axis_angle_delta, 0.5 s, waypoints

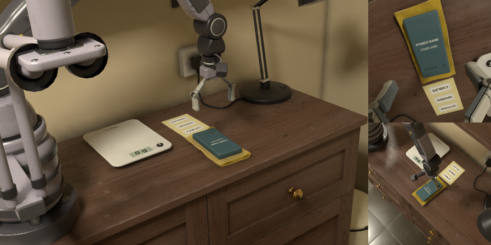R 483 2 124, 0 0 -100, -100 10 0, 88. Camera -126 -864 584, 46 77 -43, 84 -54 -7

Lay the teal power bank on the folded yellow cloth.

done
